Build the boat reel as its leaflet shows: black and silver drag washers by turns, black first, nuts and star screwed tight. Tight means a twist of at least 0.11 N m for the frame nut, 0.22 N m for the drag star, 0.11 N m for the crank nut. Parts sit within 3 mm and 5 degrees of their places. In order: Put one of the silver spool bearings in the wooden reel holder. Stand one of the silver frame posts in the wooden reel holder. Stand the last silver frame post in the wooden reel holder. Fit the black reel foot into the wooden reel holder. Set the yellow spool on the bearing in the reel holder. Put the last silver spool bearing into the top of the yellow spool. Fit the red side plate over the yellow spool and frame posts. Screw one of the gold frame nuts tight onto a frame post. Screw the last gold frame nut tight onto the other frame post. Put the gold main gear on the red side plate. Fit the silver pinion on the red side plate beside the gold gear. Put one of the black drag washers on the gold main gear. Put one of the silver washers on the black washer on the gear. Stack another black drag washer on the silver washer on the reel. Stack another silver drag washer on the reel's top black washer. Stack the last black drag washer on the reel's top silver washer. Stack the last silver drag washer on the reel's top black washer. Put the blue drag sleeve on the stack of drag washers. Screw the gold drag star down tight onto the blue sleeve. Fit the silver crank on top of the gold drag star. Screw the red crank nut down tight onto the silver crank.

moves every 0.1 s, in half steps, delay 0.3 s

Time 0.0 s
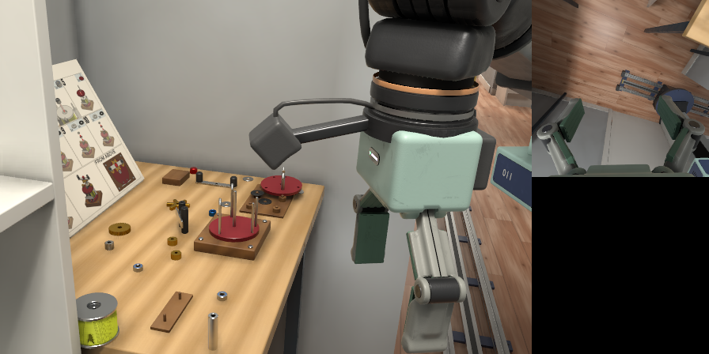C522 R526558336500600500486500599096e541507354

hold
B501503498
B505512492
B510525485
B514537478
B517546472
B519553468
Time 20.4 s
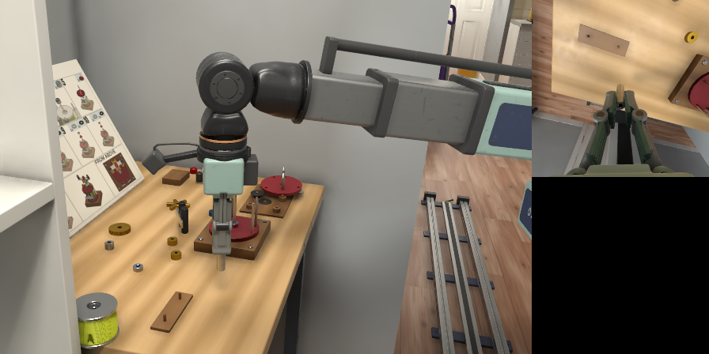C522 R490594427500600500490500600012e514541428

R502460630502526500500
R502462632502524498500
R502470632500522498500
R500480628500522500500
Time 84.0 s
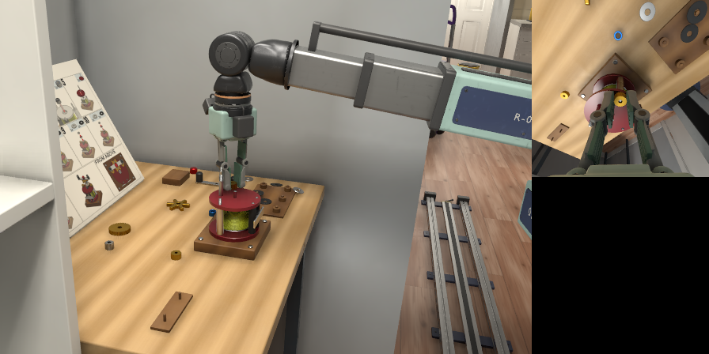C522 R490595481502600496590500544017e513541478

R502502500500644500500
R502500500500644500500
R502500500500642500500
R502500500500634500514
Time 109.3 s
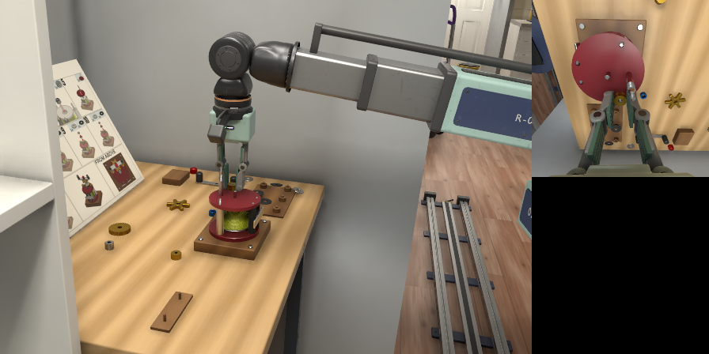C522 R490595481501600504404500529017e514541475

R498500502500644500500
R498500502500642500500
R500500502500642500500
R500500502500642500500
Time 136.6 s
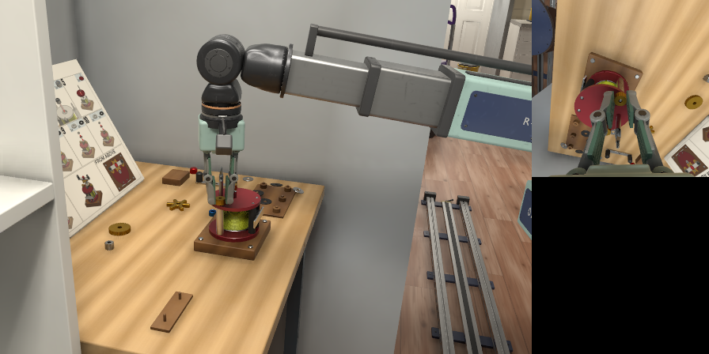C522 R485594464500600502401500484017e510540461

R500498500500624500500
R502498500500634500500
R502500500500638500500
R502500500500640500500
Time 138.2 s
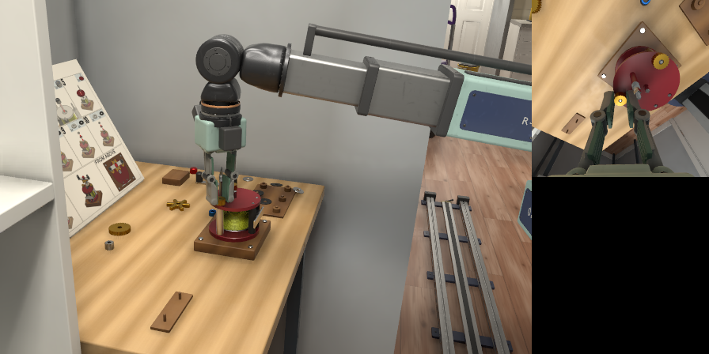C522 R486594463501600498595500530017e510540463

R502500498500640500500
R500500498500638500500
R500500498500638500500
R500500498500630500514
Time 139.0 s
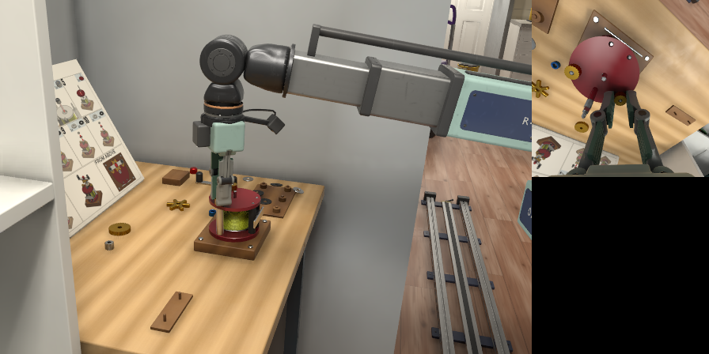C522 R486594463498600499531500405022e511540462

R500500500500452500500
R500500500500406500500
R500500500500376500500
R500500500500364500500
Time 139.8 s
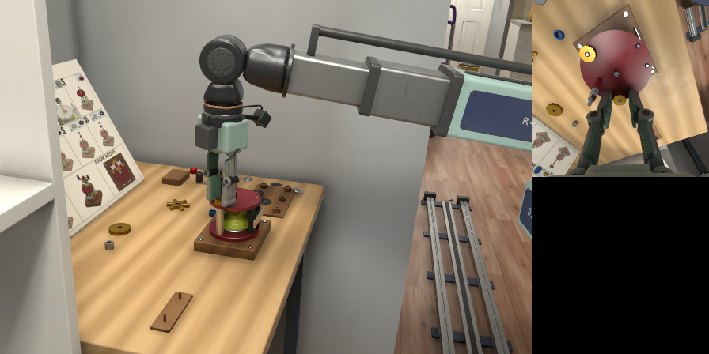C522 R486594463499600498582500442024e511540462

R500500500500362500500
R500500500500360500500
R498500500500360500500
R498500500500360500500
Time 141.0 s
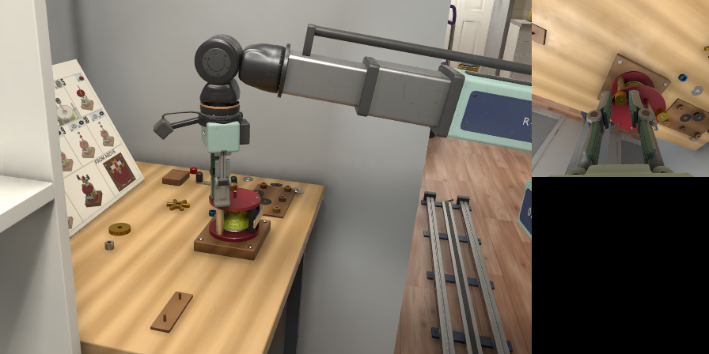C522 R486594464502600500464500593024e510540462

R502500500500362500500
R500500500500368500487
R500500500500408500500
hold
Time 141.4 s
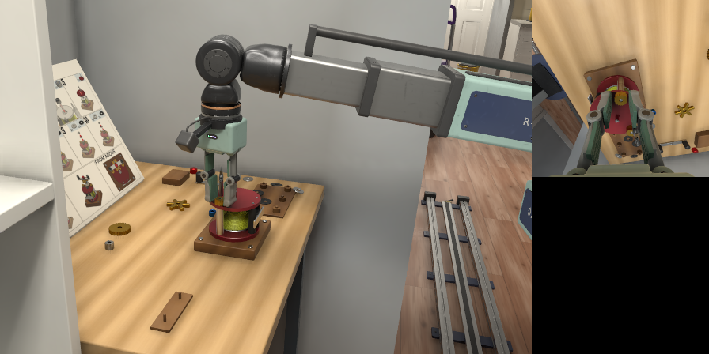C522 R486594464501600502406500535024e510540461

R502500498500486500500
R502500498500504500500
R502500498500546500493
R502500498500592500500
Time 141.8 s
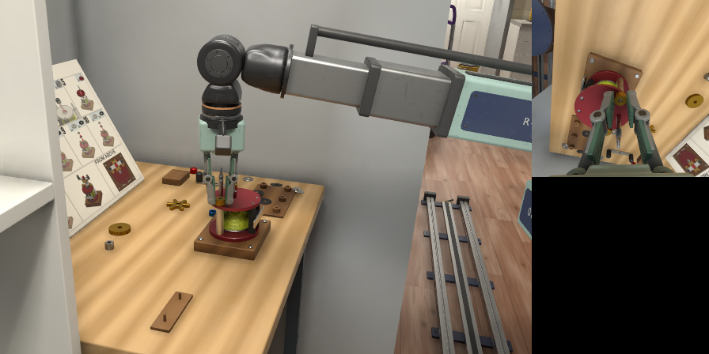C522 R485594464499600502401500485017e511540461

R502500498500626500500
R502500500500638500500
R502502500498640500500
R502502500498642500500
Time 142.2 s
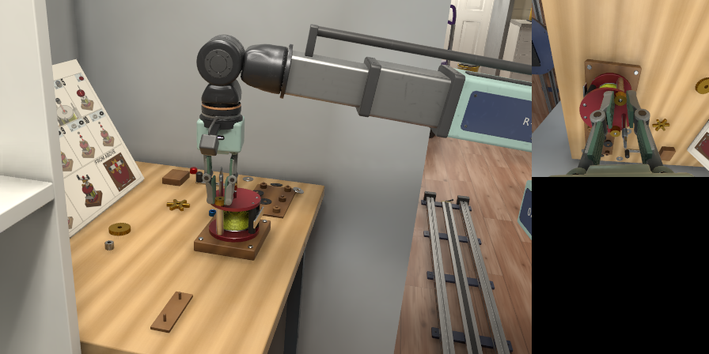C522 R486594464500600502402500517017e511540461

R502502500498642500500
R502500500500642500500
R502500500500640498500
R502500500498640498500
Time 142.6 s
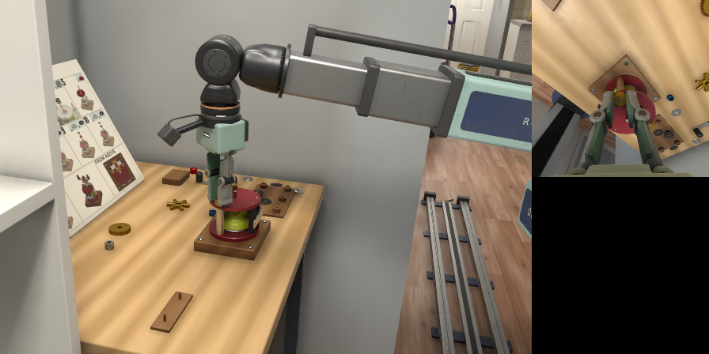C522 R486594464501600501448500585017e510540461

R504500501498642500500
R504500501500642500500
R504500499500642500500
R504500499500640500500
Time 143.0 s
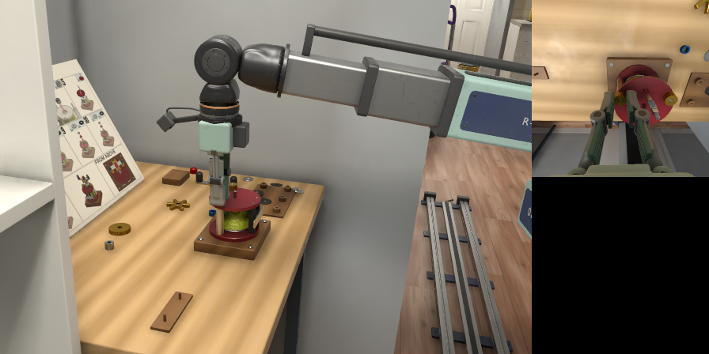C522 R486594464502600499539500592017e510540462

R504500499500640500500
R504500499498640500500
R504500499498642500500
R504500499498642500500
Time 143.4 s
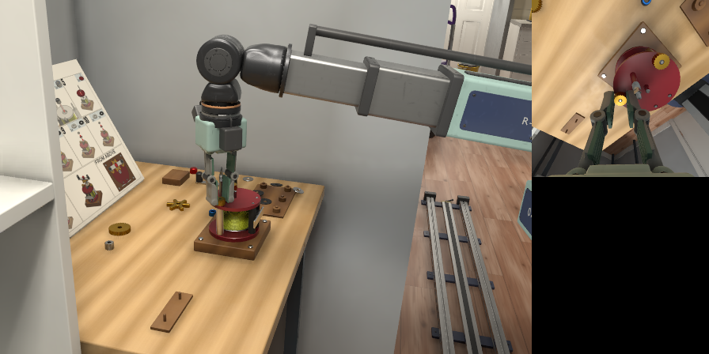C522 R486594463500600499595500531017e511540462

R504500499500642500500
R504500499500640500500
R504500499500640500500
R504500499500634500500
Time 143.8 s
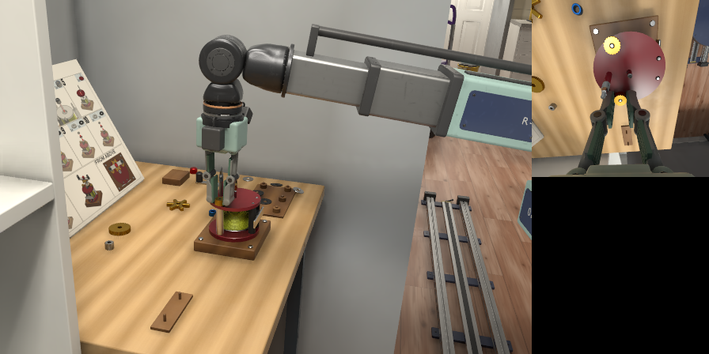C522 R486594463499600498591500458017e511540463

R502500498500594500500
R502500498500550500500
hold
hold
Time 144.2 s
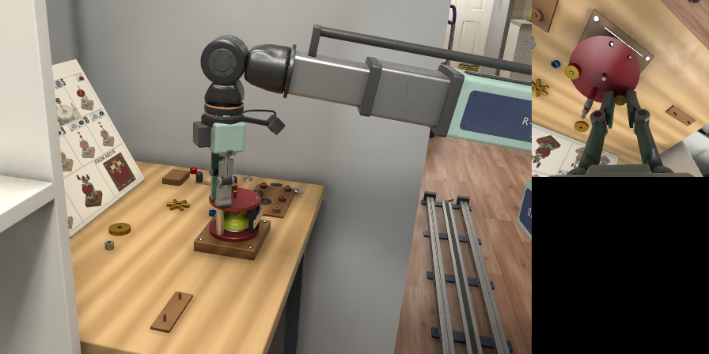C522 R486594463497600500532500405017e512540462

hold
R502500498500500498514
R502500498500500498507
hold
hold
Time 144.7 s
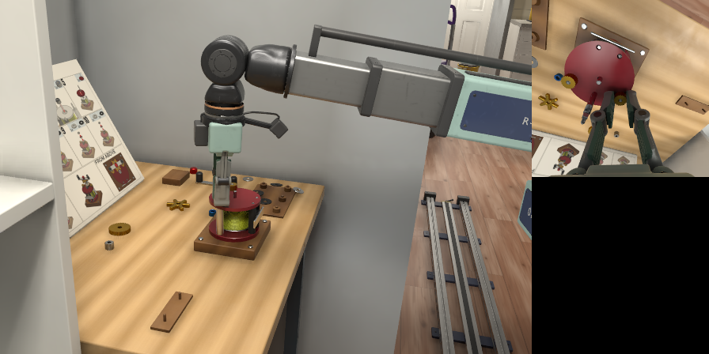C522 R486594463497600500519500402017e512540462

R500500500498494500500
R500500500498454500500
R500500502500408500500
R498500500500376500500
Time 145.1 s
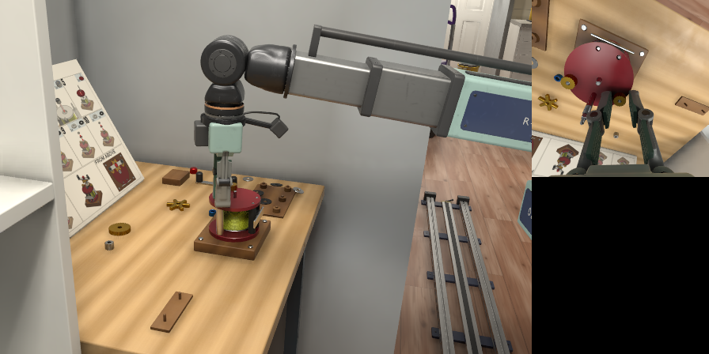C522 R486594463498600500519500402024e512540461

R498500500500364500500
R498500500500362500500
R500500500500362500500
R500500500500362500500
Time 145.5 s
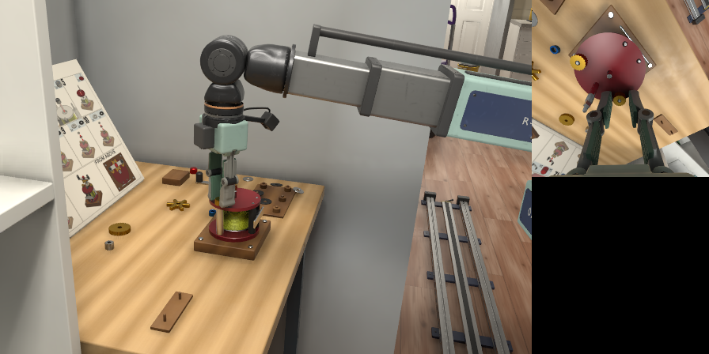C522 R486594463499600499567500426024e512540462

R498500500500362500500
R498500500500362500500
R498500500500362500500
R498500500500360500500
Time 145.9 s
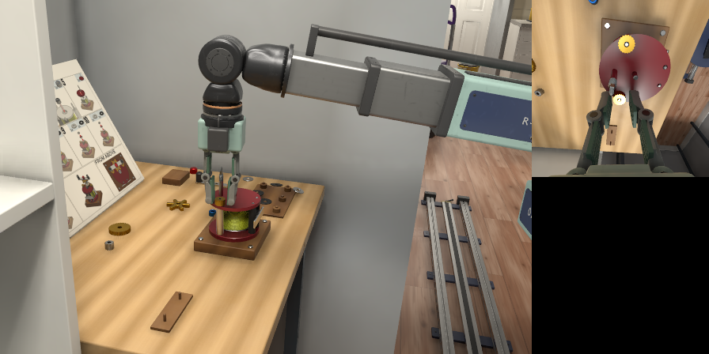C522 R486594463500600498600500502024e511540462

R500500500500360500500
R500500500500362500500
R500500498500362500500
R500500498500362500500
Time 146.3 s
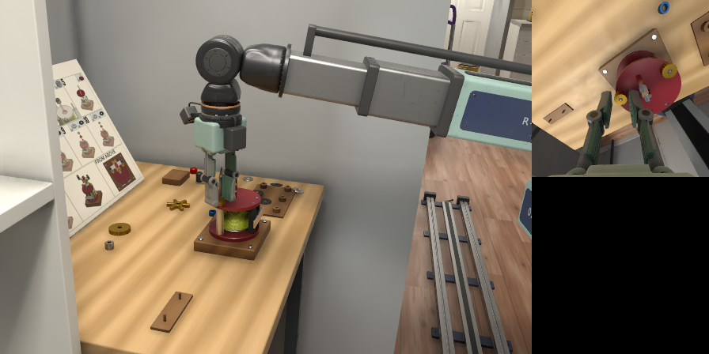C522 R486594463502600499565500576024e510540462

R500500498500362500500
R502500500500362500500
R500500500500360500500
R500500500500360500500
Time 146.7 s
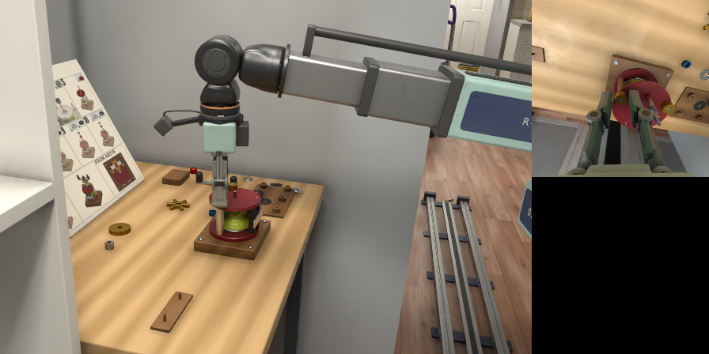C522 R486594463502600500486500599024e510540462

R500500500500362500500
R502500500500362500500
R502500500500362500500
R500500500500362500500
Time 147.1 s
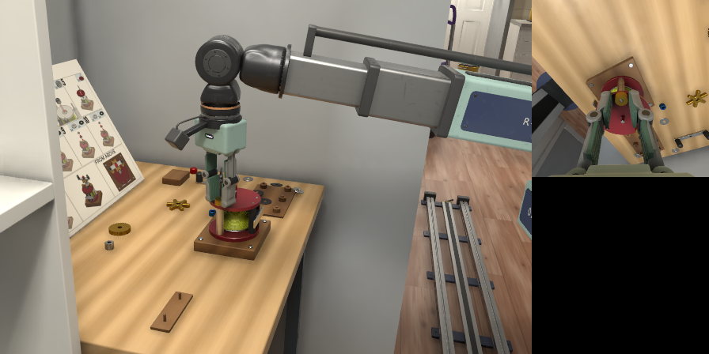C522 R486594464501600501416500555024e510540461

R500500502500362500500
R500500502500362502500
R502500502500368502487
R502500500500408500500
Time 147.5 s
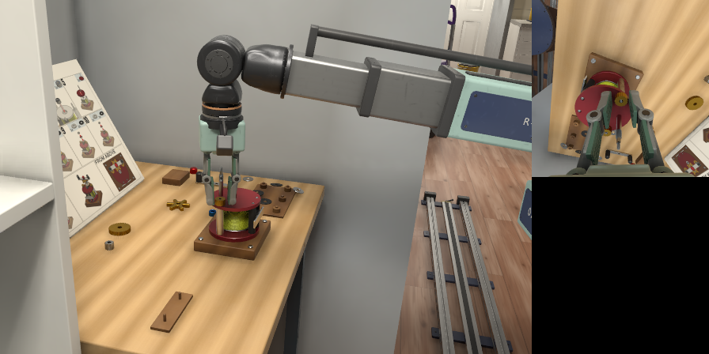C522 R486594463500600502404500474024e511540461

R500500500500452500500
hold
R500500500500506500500
R500500500500548500500
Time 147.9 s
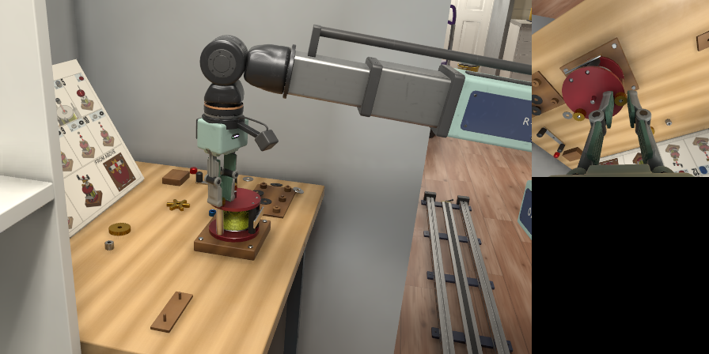C522 R486594463498600501443500418017e512540461

R500500498500592500493
R500500498500624500504
R500500498500636500500
R500500500500638500500
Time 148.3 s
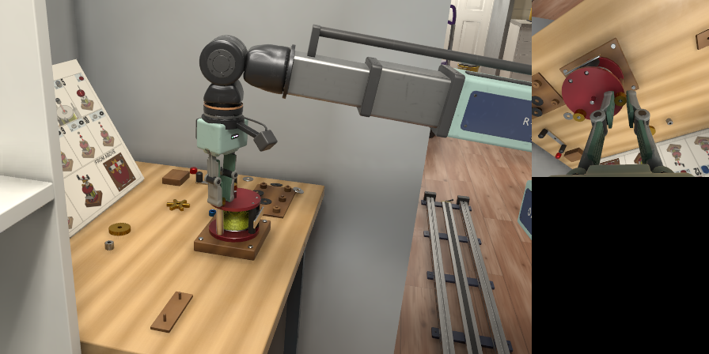C522 R486594463498600501433500426017e511540461

R500502500500638500500
R500500500500640500500
R502500502500640500500
R502500502500640500500
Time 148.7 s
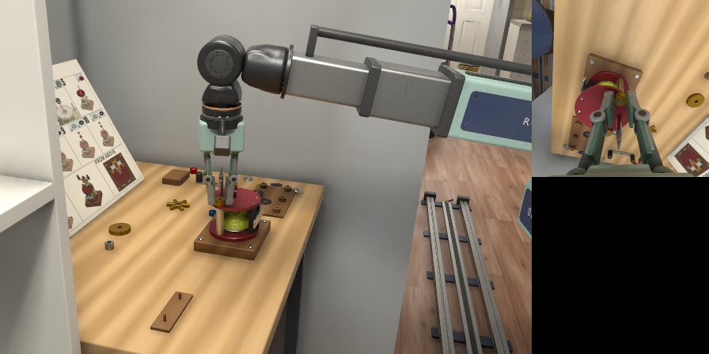C522 R486594464500600502400500498017e511540461

R502502500500638500500
R502502500500638500500
R504502501500640500500
R504502501498640500500
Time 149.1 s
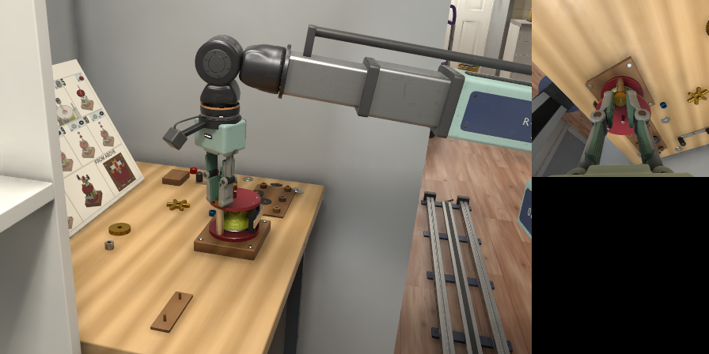C522 R486594464501600502433499574017e510540461

R504502501498640500500
R504502501498638500500
R504502501498638498500
R504502501498640498500
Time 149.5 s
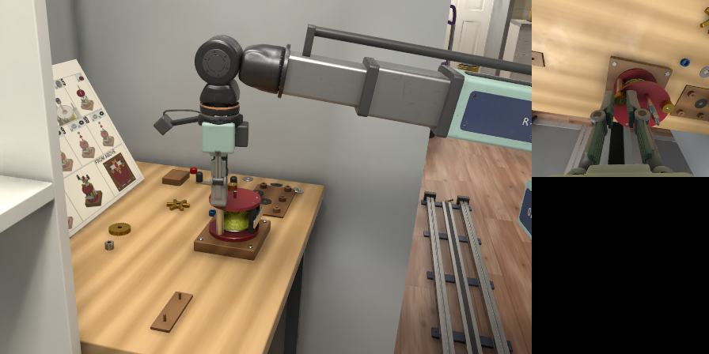C522 R486594464501600500511500599017e510540461

R502502500500640500500
R502502502500640500500
R502502502500640500500
R502500500500640500500
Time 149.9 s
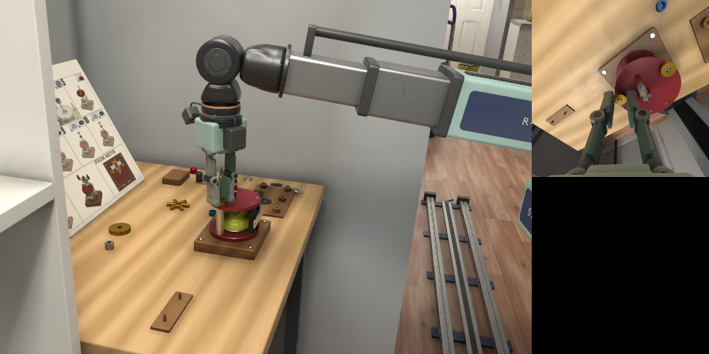C522 R486595463501600498582500558017e510540462

R502500500500632500500
R502500498500592500500
R502500500500548500500
hold
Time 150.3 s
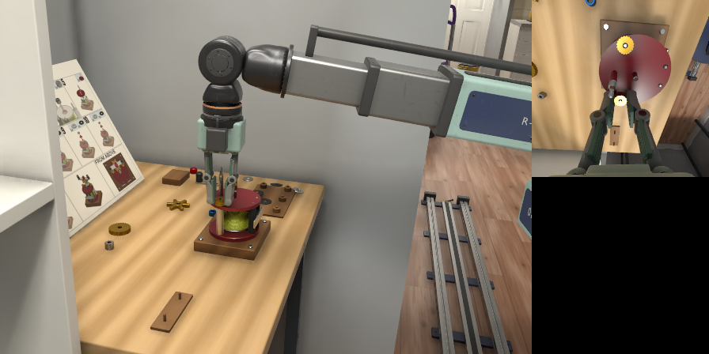C522 R486595463499600498595500468018e511541463

R502500500500504498500
hold
hold
R502500498500544500500
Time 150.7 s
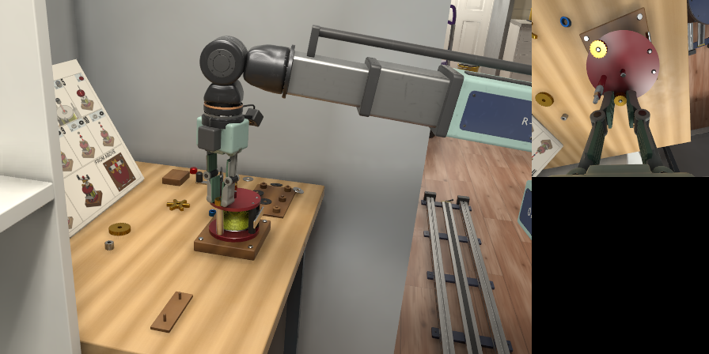C522 R486595463499600498586500449017e511541463

R502498498500586500500
R502498498500618500500
R502500498500620500500
R500500498500586500500
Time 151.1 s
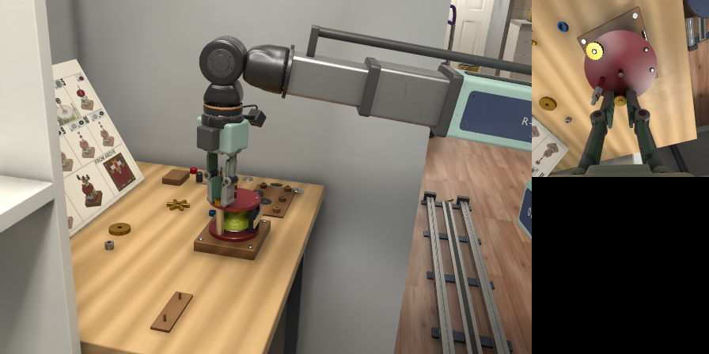C522 R486595463499600498578500437017e511541462

R500500498500544500500
hold
hold
hold
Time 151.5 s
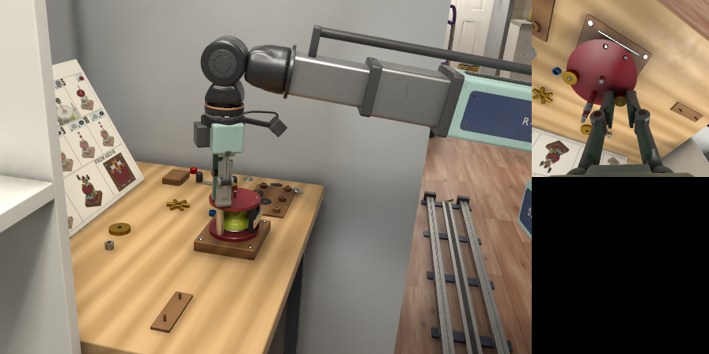C522 R486595463498600500528500404017e512541462

R500500498498500500515
R500500498498500500508
hold
hold
R498496502
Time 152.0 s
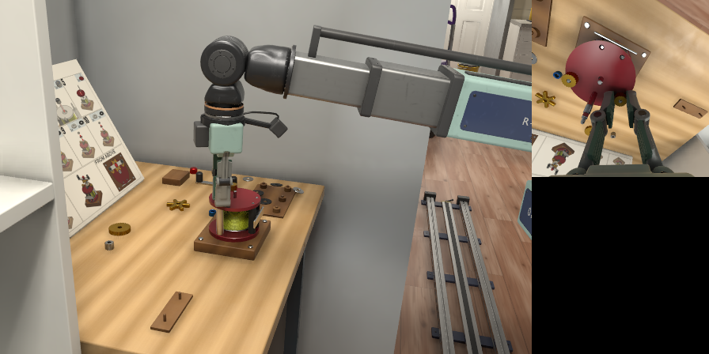C522 R486595463498600500524500403017e512541462

R489480502
R475466506500498500525
R441476514500494500500
R407500522502490500500
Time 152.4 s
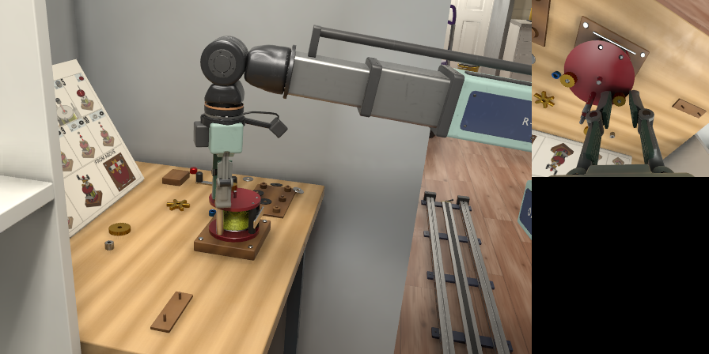C522 R486595463498600499524500403025e512540462

R383530529502488498500
R377548530500488498500
R381558532500488498500
R385562533500486500500
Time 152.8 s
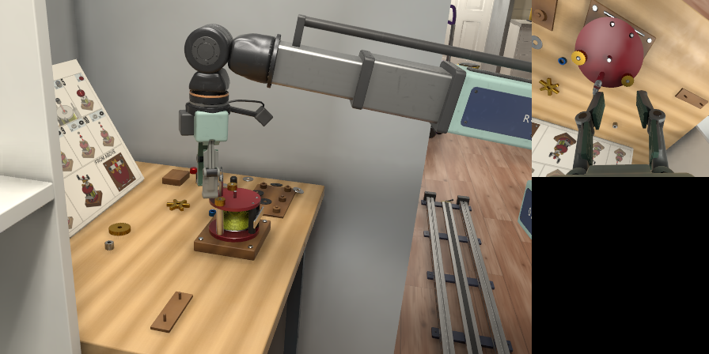C522 R477591465498600499527500404050e503537464

R389564532500488500500
R396562529500488500500
R415556520
R439542514500494500500
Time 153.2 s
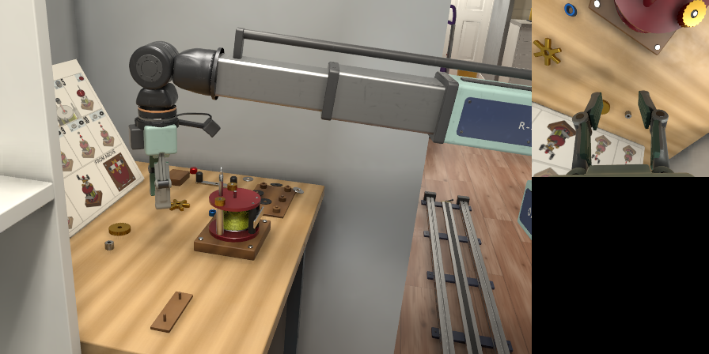C522 R456600471500600500535500406050e481545469

R468526507
hold
hold
hold
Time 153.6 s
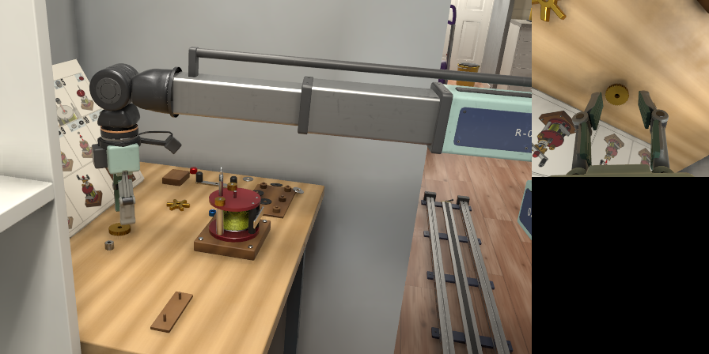C522 R440610475500600499540499408050e465554473

hold
R498508500500484502500
R496516497500468500500
R496524497500468500500
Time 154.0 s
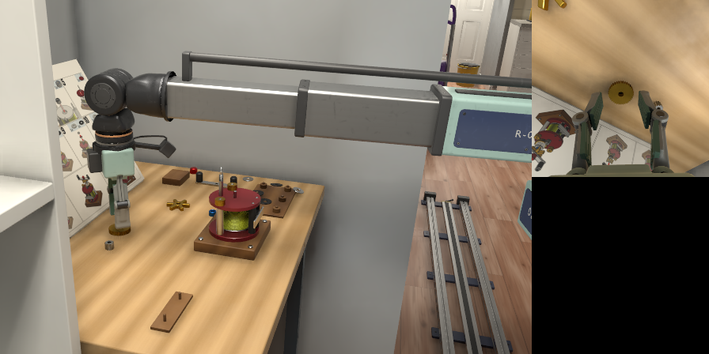C522 R438612476500600499540499409050e463555473

R498522498500480500500
R500516498
R500508500500496500482
hold
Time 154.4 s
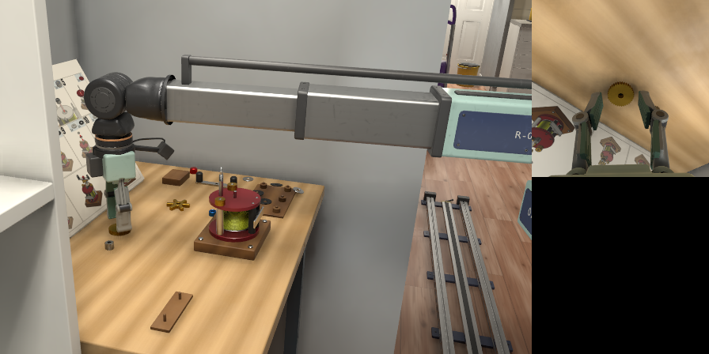C522 R438614475500600499552499415050e463557473

hold
hold
hold
hold
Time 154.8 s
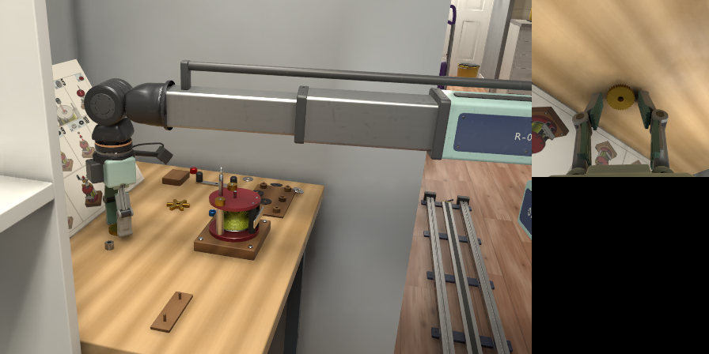C522 R438616475500600499556499417046e463559473

R500500500500500500495
hold
R502494500
R504478499
R511456498
R527428497
R549408496500498500500
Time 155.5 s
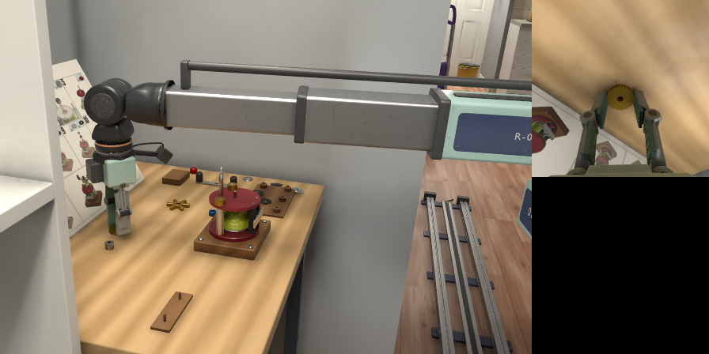C522 R438616475500600499556499417036e463559473

R571398498500496500500
R586400497500494500500
R598408497500494500500
R604414496
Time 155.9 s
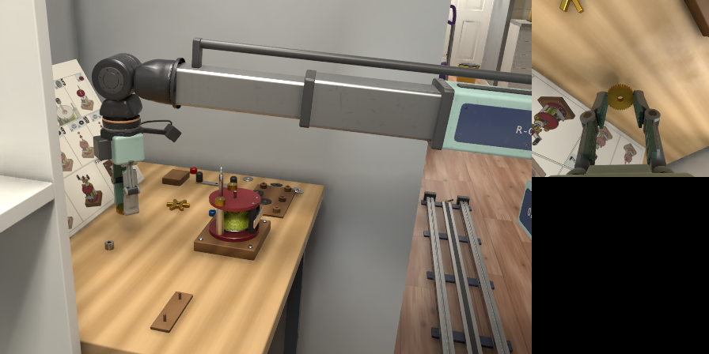C522 R444603475500600499557500418036e467549472

R610420497500496500500
R612428495500494498500
R615442493500494498500
R609462494
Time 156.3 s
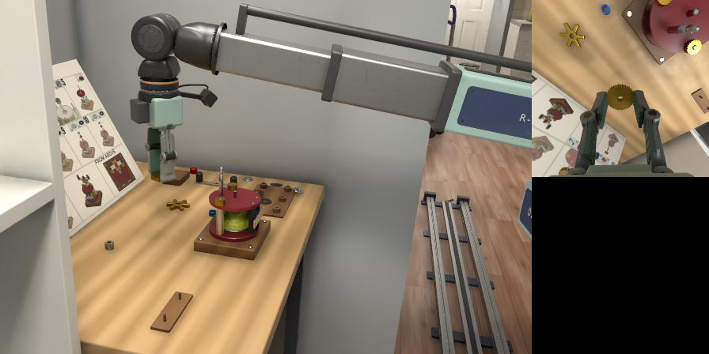C522 R461586474499600499559500419036e484534471

R582492496500496500500
R549516498
R520522499
hold
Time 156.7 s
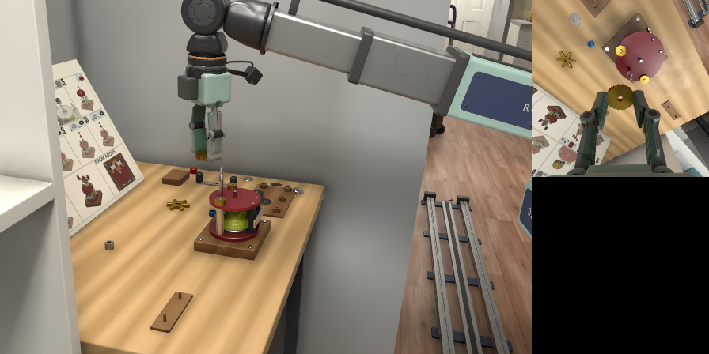C522 R481577473499600500562500421036e503525470

hold
hold
hold
R498500498500500498500
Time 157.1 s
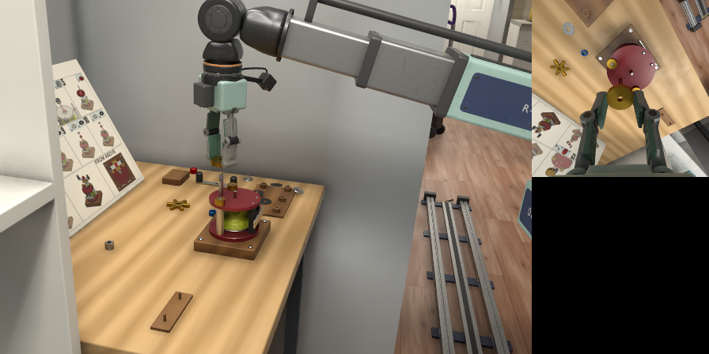C522 R485580472500600499562500422036e510528470

hold
R498506498502500498500
R500510498
R500512498
R500512500
R500512500
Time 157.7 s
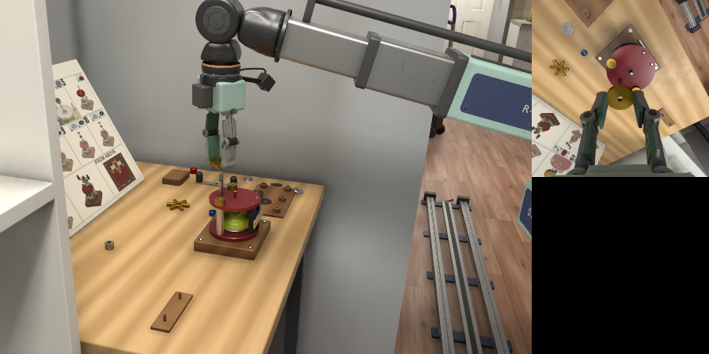C522 R485580472501600500562500422036e509528469

R500512500
R500512500
R500512500
R500514500
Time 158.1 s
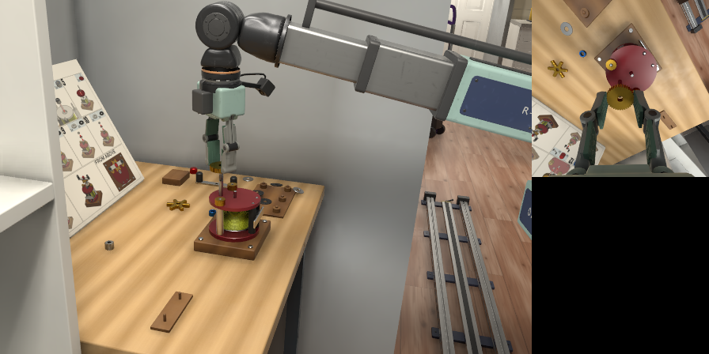C522 R485582472501600501562500422036e509530469

R500516500
R500514500
R500514500
R500512500
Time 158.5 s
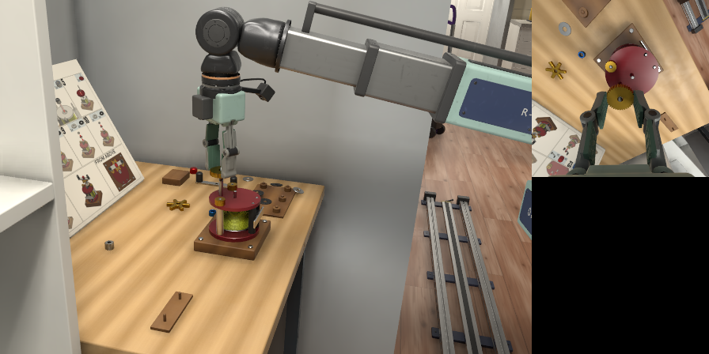C522 R485585472501600501562500422036e509532469

R500512500
R500512500
R500514500
R500514500
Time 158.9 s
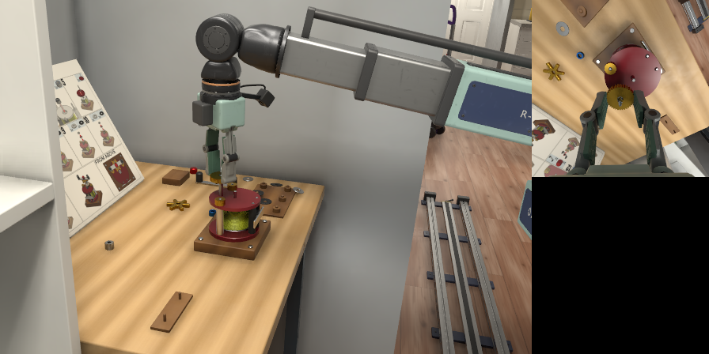C522 R485587472501600501562500422036e509534469

R500514500
R500512500
R502512500
R502512500
